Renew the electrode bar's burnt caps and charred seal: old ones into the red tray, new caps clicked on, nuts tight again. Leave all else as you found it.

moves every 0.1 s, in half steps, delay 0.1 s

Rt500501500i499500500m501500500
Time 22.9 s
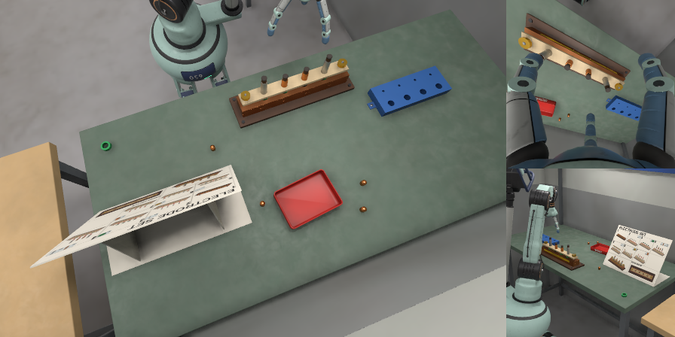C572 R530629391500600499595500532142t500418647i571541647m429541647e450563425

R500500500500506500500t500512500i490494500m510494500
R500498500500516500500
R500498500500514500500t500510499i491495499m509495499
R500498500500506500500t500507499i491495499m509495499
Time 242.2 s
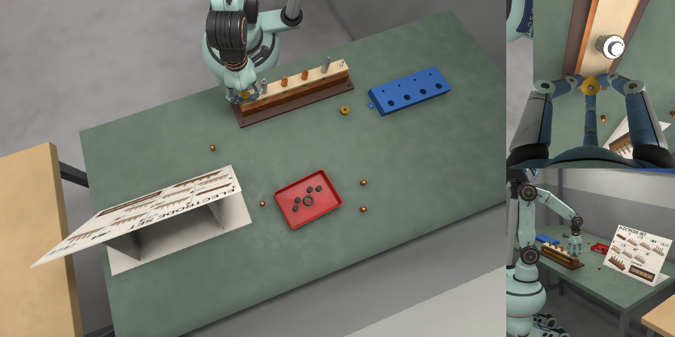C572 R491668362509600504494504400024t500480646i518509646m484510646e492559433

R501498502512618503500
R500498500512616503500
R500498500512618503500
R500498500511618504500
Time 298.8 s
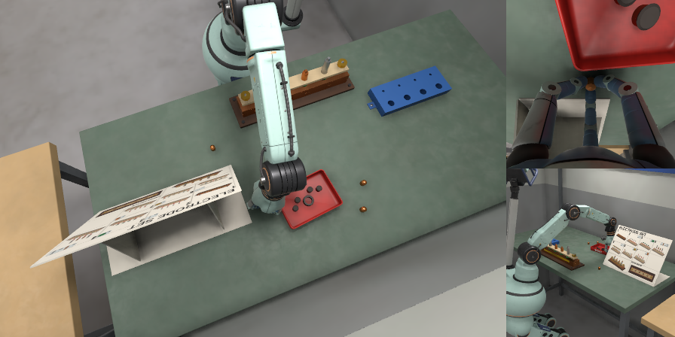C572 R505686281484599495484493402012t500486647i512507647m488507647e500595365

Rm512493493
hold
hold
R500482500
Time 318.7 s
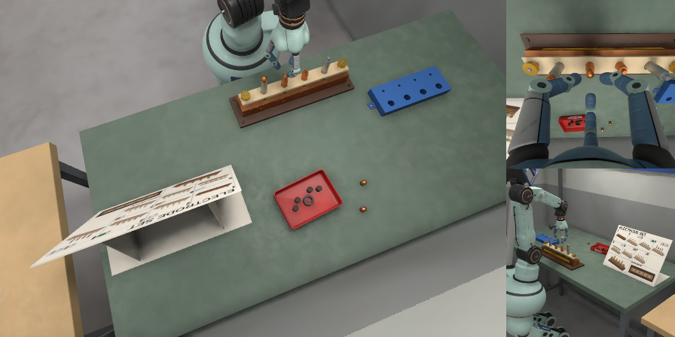C572 R523650374502600498599497484033t500475646i522512647m479512646e478559444

B515524500
B517528500
B518529500
B516526500
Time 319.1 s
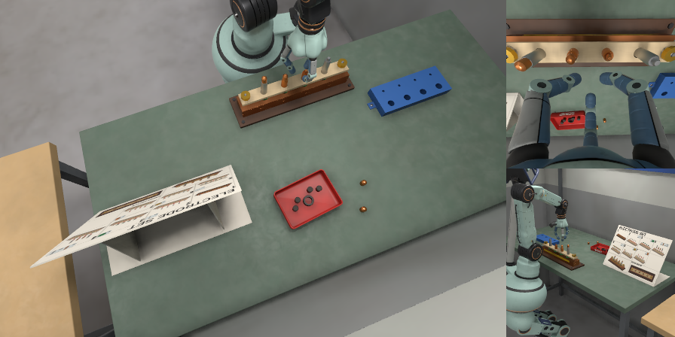C572 R537651369502600498599498484033t500475646i522512647m479512646e490559439

B513520500
B508513500
hold
hold
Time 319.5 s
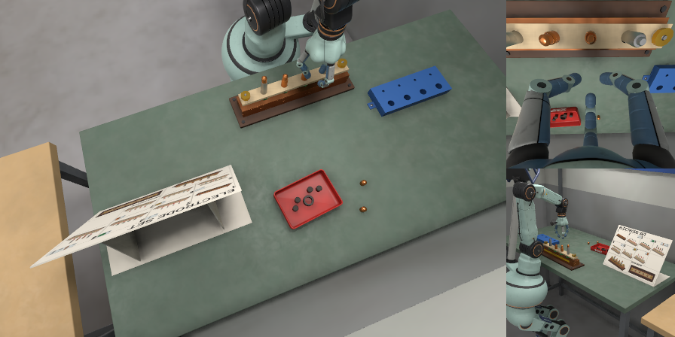C572 R544651366502600498599498484033t500475646i522512647m479512646e497559437

hold
hold
hold
hold
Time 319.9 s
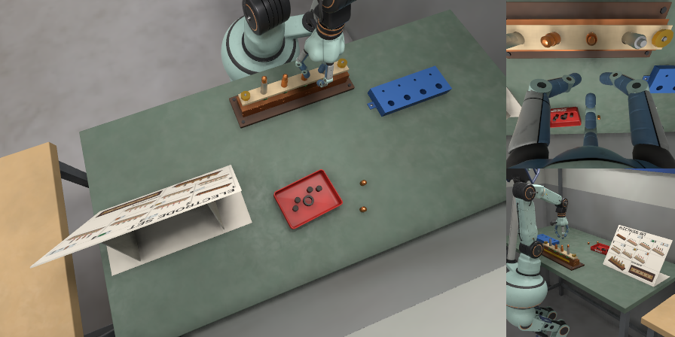C572 R543651366502600498599498484033t500475646i522512647m479512646e497559437

hold
R506502484
R514506463
R525510437
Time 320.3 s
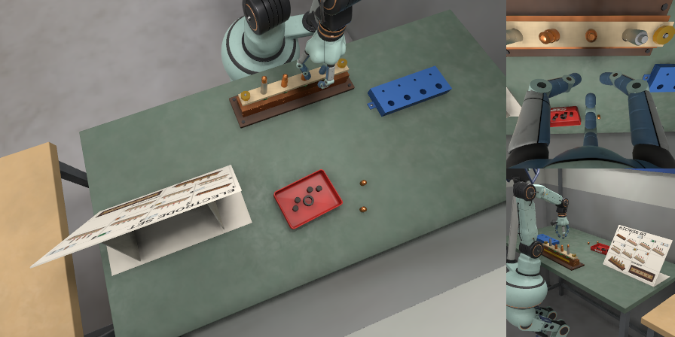C572 R545651362502600498599498484033t500475646i522512647m479512646e500559433

R533514420
R535516410
R537516405
R538516403
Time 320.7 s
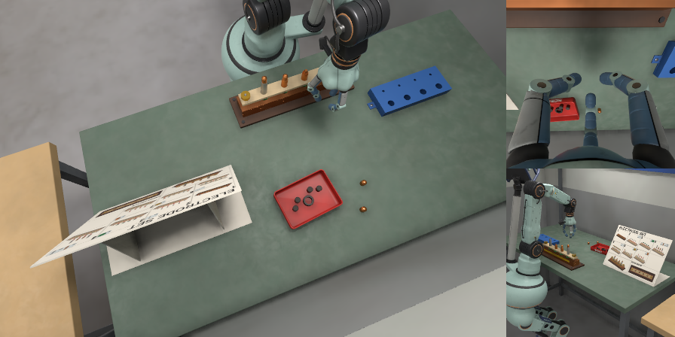C572 R553654343502600499599498484033t500475646i522512647m479512646e511560415

R537516401
R538516403496500500500
R538516403
R538516403
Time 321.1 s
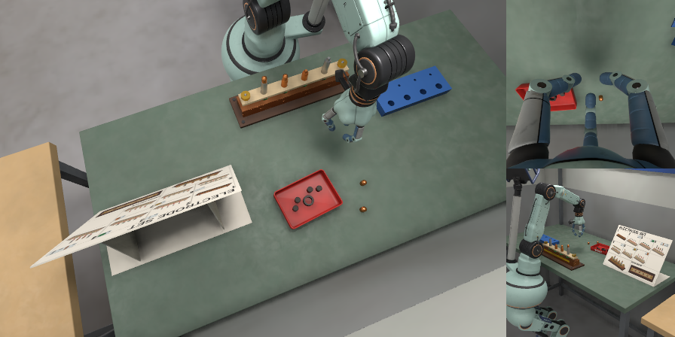C572 R561658322502600498599498484033t500475646i522512647m479512646e521566395

R537516401
R538516403
R539516400
R538516403
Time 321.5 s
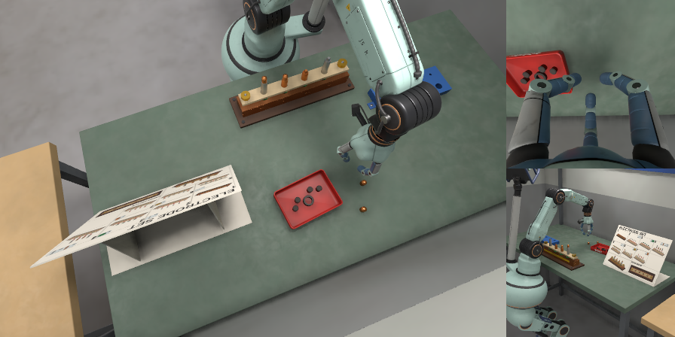C572 R569661303502600498599498484033t500475646i522512647m479512646e528575382

R538516403
R537520405
R533526416
R524540439
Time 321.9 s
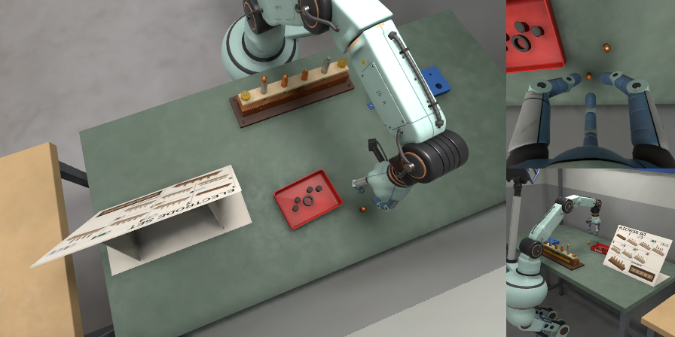C572 R577665283502600498599498484033t500475646i522512647m479512646e536592364

R513552466
R507548486
R503536497498498501500
R500518500
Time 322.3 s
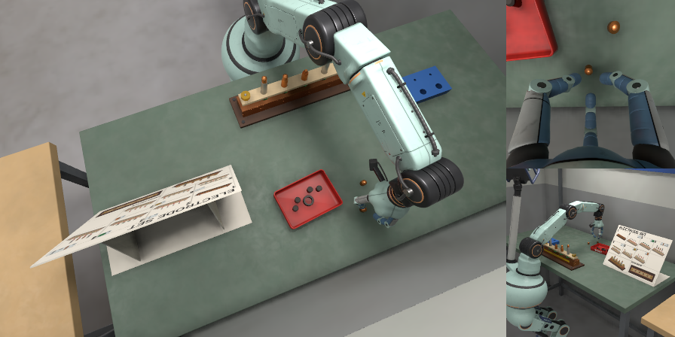C572 R580676276501600497599498485033t500475646i522512647m479512646e541605356

R500506500
hold
hold
R496510502
R493520503
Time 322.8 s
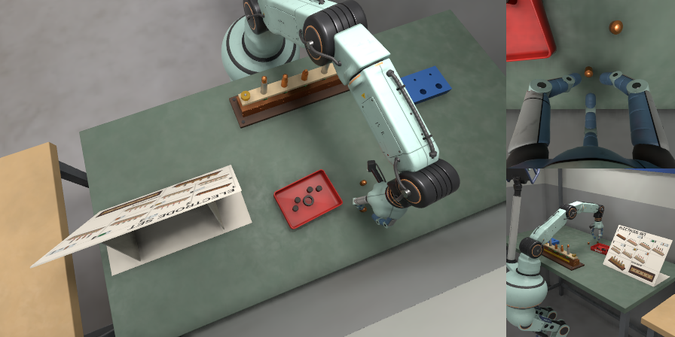C572 R580677276501600497599498485033t500475646i522512647m479512646e541605356

R493526503
R496530500
R498530501
R500522500
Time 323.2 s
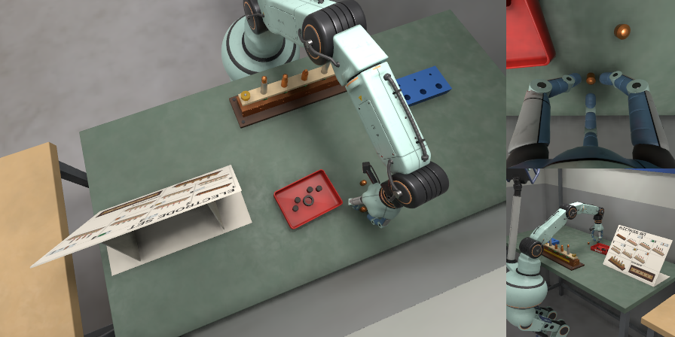C572 R579683277501600497599498485033t500475646i522512647m479512646e540605356

R500512500
hold
hold
Rt500504500i495498500m503498500
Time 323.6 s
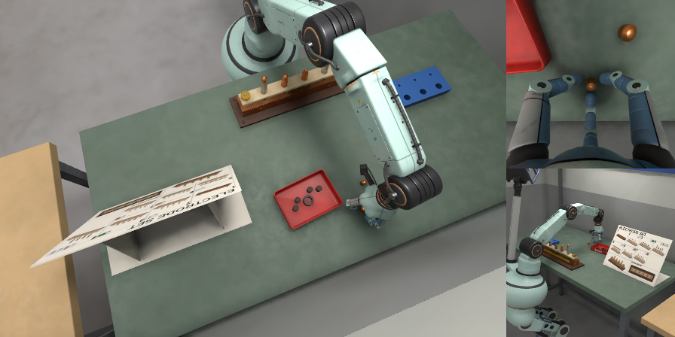C572 R579686277501600497599498485033t500475646i522512647m479512646e540606355

hold
Rt500504500i495498500m503498500
Rt500504500i495497499m504498500
Rt500504501i495497500
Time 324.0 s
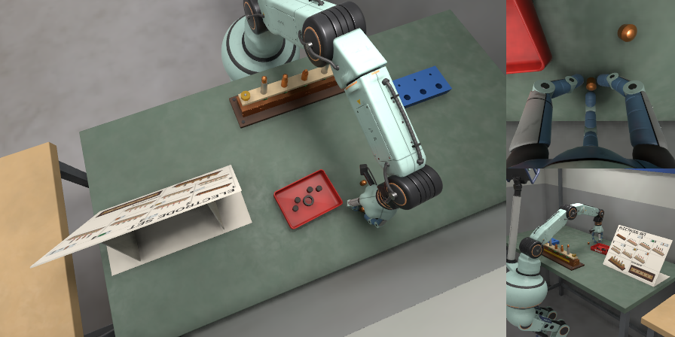C572 R579686277501600497599498485023t500480646i516509647m482510646e540606355

Rt500504500m504498500
Rt500505500i496498500m504498500
Rt500505500i495497500m504498500
Rt500505500i495497500m504498500
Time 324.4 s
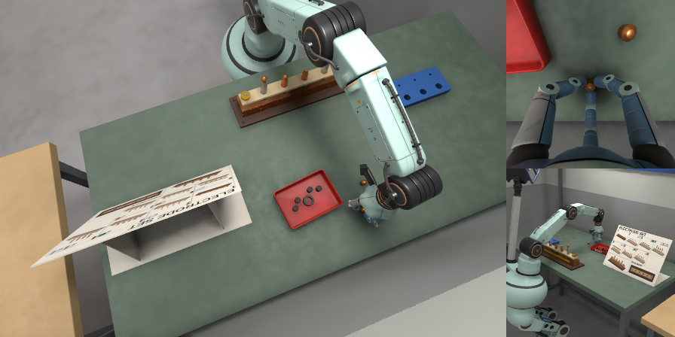C572 R579686277501600497599498485014t500485647i512507647m486508646e540606355

Rt500503498i496498497m503498498
Rt500508495i490494493m510494494
Rt500513493i484490489m516490490
Rt500513493i483490489m517490490
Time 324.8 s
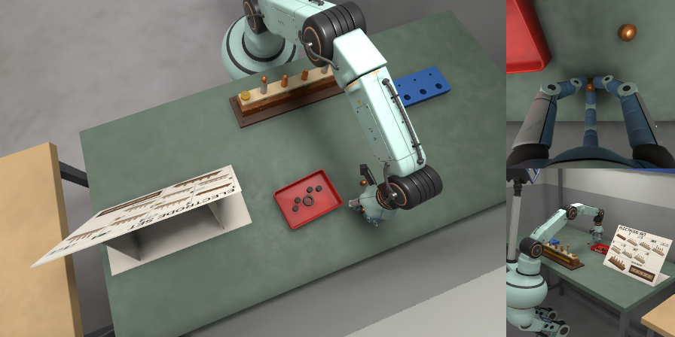C572 R579686277501600497599498485011t500487646i510506646m488507646e540606355

hold
hold
R500482500
R498464505
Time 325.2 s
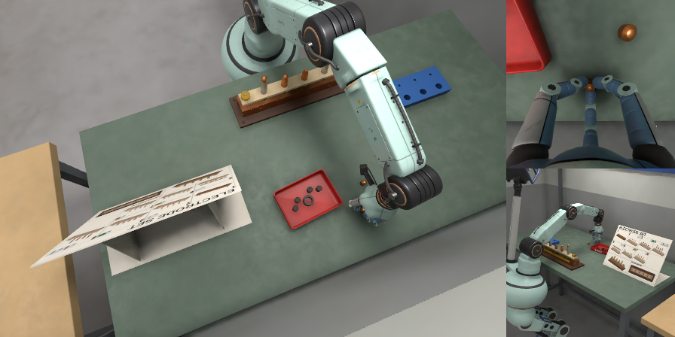C572 R579684277501600497599498485010t500487646i510506646m488507646e540605355

R492448521
R485442541
R476452565
R468462586
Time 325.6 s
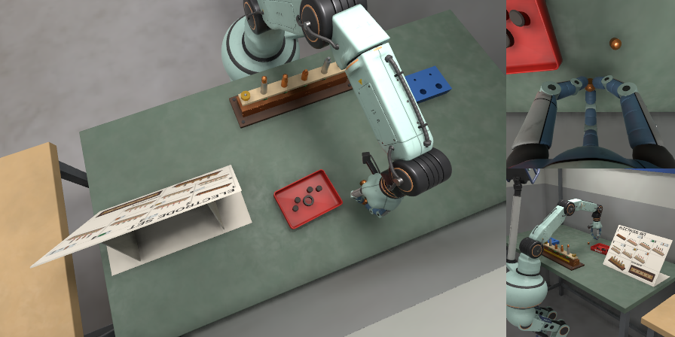C572 R575673285502600497599498485010t500487646i510506646m488507646e536592364

R465468596
R465470596
R465472594
R463470595
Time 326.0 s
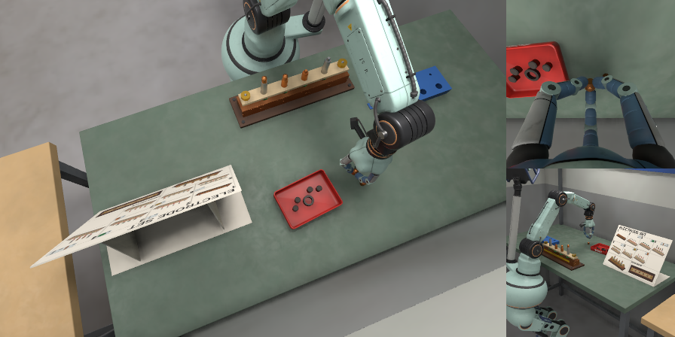C572 R567667306502600496599498485010t500487646i510506646m488507646e528575381

R465470594
R464470597
R464470598503502501500
R465470596
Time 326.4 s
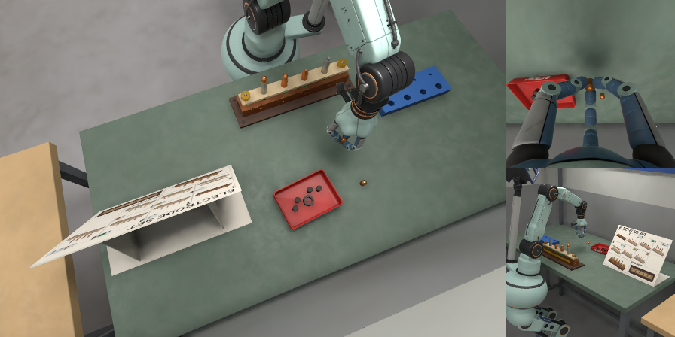C572 R560661324502600496599498485010t500487646i510506646m488507646e521566395

R465470596
R465470594
R465470596
R467470593
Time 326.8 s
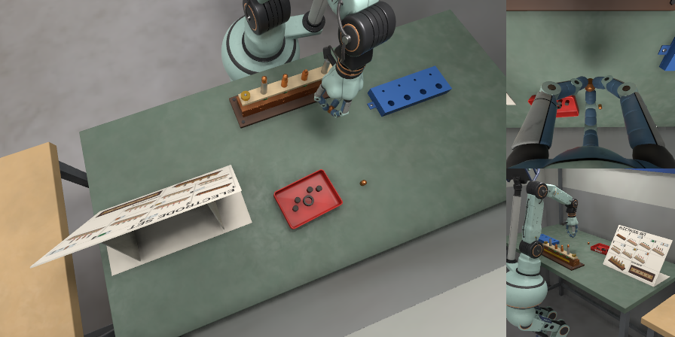C572 R551654348502600496599498485010t500487646i510506646m488507646e508559420

R465470594
R465470594
R468472591
R469476583
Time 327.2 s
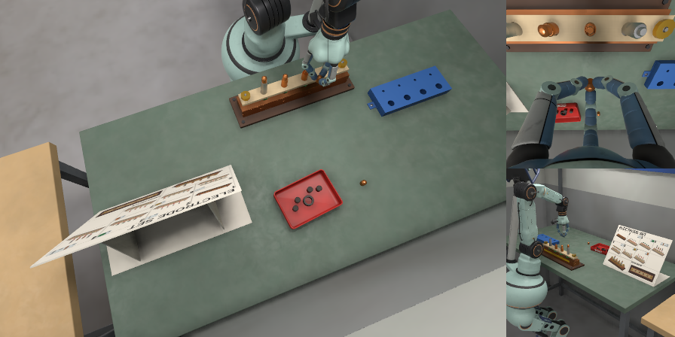C572 R543647368502600496599498484010t500487646i510506646m488507646e494560440

R476496565
R483518547
R492532526
R498538510
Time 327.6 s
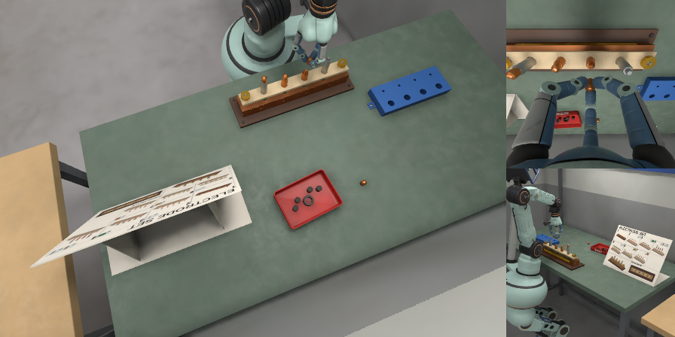C572 R539650379501600496599498484010t500487646i510506646m488507646e487563448

R501534502
R500528500
R500516500
hold
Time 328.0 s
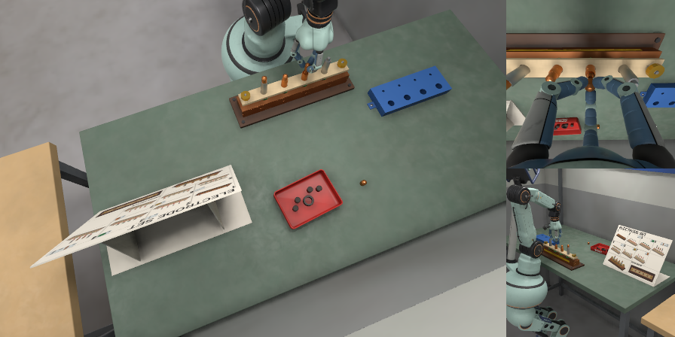C572 R539656380501600497599498484010t500487646i510506646m488507646e488562446

R500500500
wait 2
R501502502498500501500
R500502504496500500500
R499504503
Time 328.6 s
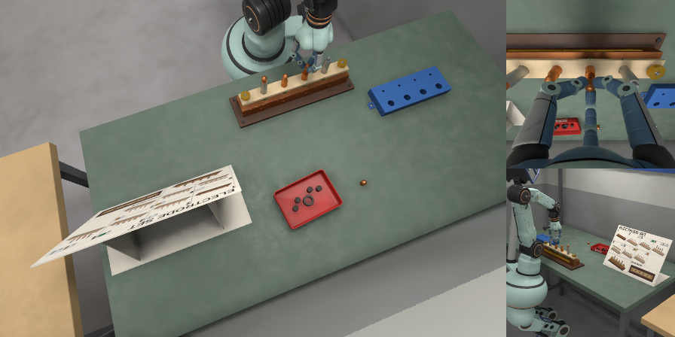C572 R539657380501600496599498484010t500487646i510506646m488507646e487562446

R500506500i485490490m516490490
R500510500
R500512500
R500512500
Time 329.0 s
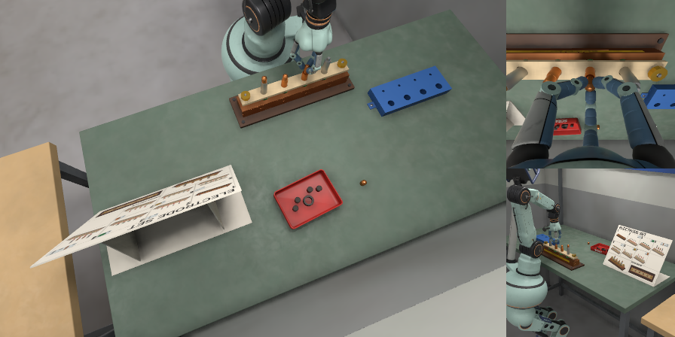C572 R539659380501600495599498484010t500487646i510506646m488507646e487562446

R500510500
hold
hold
hold
R500504500
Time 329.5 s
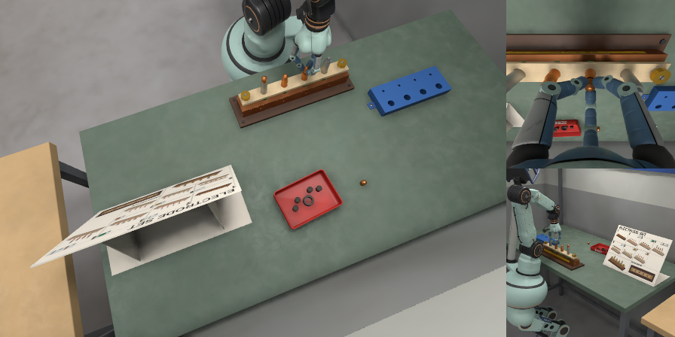C572 R539660380501600495599498484010t500487646i510506646m488507646e488562445

R500510500
R500510500
R500512500
R500514500
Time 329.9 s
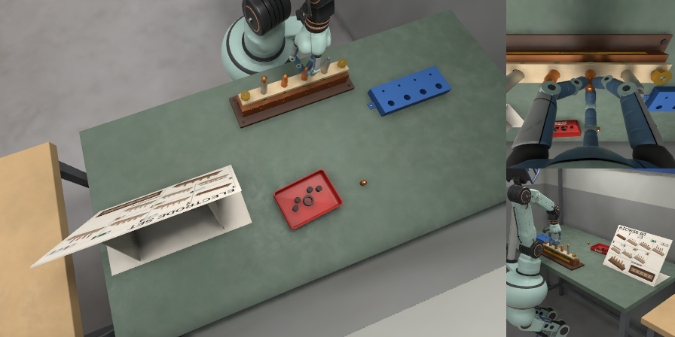C572 R539661380502600495599498484010t500487646i510506646m488507646e488562445

R500514500
hold
Ri484491490m516491491
R500510500
R500504500
R500500500
R500496500
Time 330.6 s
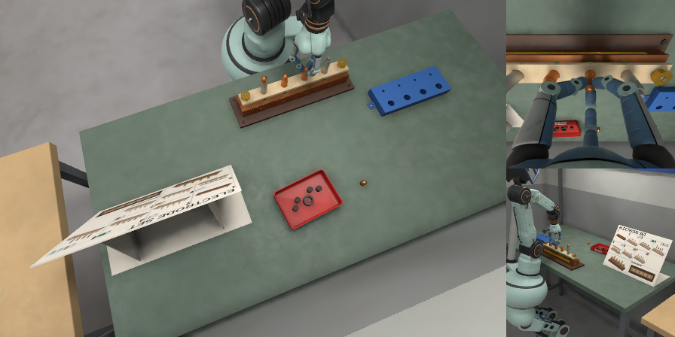C572 R539661380501600495599498484010t500487646i510506645m488507646e488562445

R500496500
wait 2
Rt500507497i491495495m508495495
Rt500501500i499500500m501500500
Rt500498500i502501500m498501500
Rt500496500i503502500m497502500
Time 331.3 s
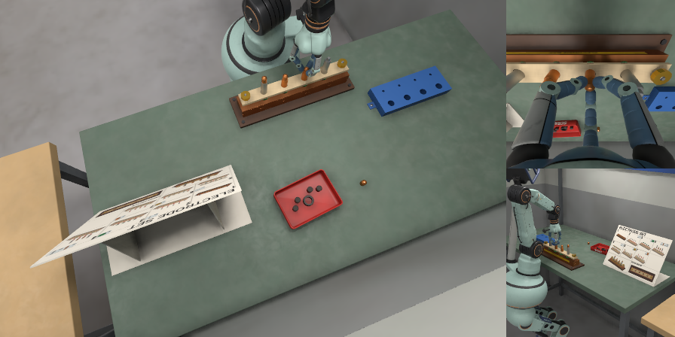C572 R539660380501600495599498484013t500485647i512507647m486508647e488562445

Rt500492500i508504500m494504500
Ri508505500m494503500
Ri506503500m496502500
hold
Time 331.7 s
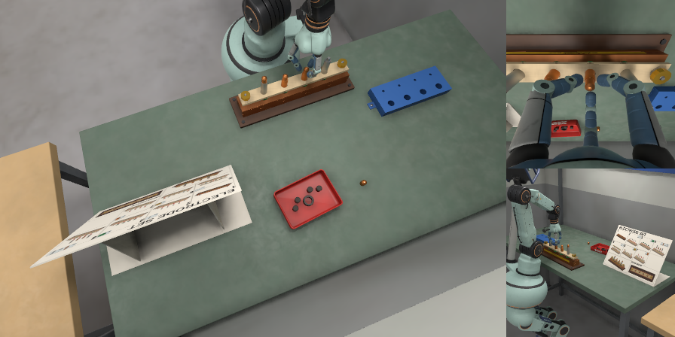C572 R539660380501600495599498484027t500478647i518511646m481511646e488562445

hold
hold
R500482500
R501464497t500498500i501501500m498501500
R504454489
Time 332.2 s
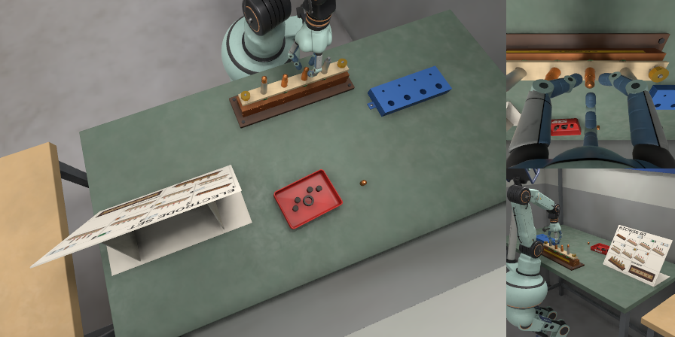C572 R539657380502600495599498484030t500477647i520511646m480512646e487562446

R512454477
R524474455
R533496431
R542512416503500501500
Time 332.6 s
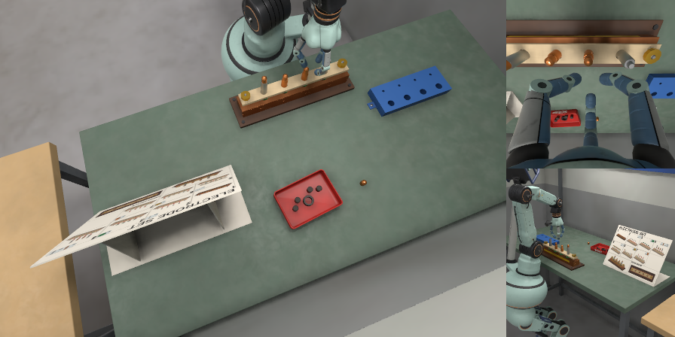C572 R544650371501600495599498484033t500475647i521512646m479513646e493560439

R545518408
R546520406500500500500
R547518407
R549520407500500500500
